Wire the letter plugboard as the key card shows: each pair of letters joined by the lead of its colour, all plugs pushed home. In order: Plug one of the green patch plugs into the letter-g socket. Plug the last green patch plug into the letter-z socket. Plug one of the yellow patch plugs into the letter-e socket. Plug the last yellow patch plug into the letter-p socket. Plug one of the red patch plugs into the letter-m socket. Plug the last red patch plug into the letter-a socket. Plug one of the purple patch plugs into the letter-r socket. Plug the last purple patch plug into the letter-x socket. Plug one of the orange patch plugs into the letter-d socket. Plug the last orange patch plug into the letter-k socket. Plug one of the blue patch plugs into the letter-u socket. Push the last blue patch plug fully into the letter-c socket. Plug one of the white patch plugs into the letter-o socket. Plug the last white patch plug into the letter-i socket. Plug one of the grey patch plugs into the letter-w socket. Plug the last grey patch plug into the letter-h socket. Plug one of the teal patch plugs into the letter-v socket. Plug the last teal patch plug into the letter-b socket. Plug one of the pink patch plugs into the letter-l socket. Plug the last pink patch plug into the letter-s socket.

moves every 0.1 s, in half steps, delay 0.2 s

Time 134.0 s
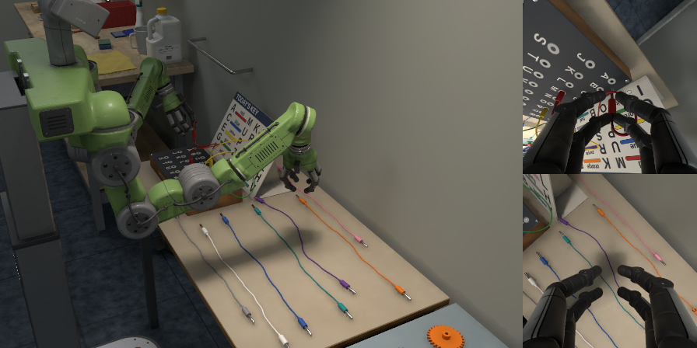C529 R532708614508594532597500475021t518482647i518519646m482518647r482481646e463685570 L435728747546588486531499595012t518515647i518486649m482496647r482513647e385704687

L499514498e501506496
L499512498
L499512498
L499506496
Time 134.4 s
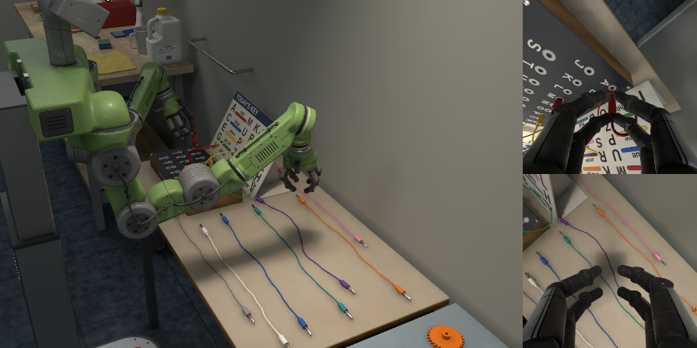C529 R533708614508594532597500475021t518482647i518519646m482518647r482481646e463685570 L435731747546588486531499595012t518515647i518486649m482496647r482513647e385705687

hold
hold
hold
L499510498
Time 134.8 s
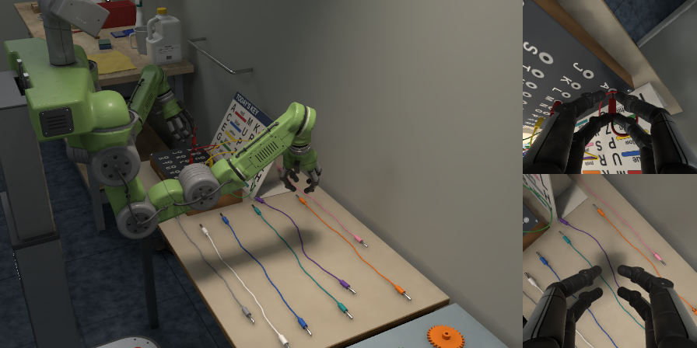C529 R532708614508594532597500475021t518482647i518519646m482518647r482481646e463685570 L435733747546588486531499595012t518515647i518486649m482496647r482513647e385706686

L499522498
L499528498
L501530497
L501532496i500497499
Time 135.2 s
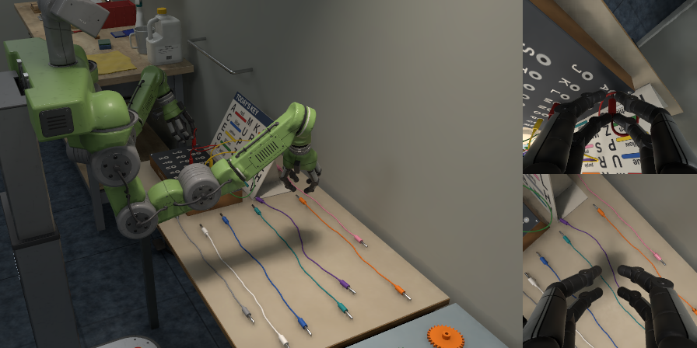C529 R532708614508594532597500475021t518482647i518519646m482518647r482481646e463685570 L435735747546588486531498595012t518515647i518486649m482496647r482513647e384708686

L503534495
L503526497i500498499
L503522495i500501499
Lm500509496r500491497
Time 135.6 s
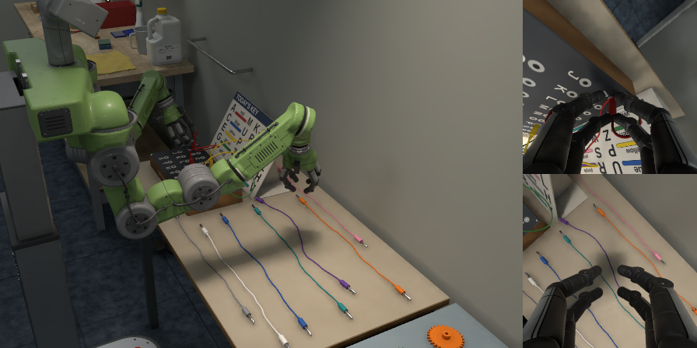C529 R532708614508594532597500475021t518482647i518519646m482518647r482481646e463685571 L435738747547587487531497595014t518515647i518484648m482496646r482513647e384710686

L501520496
L499508496
L497498497
L497496497
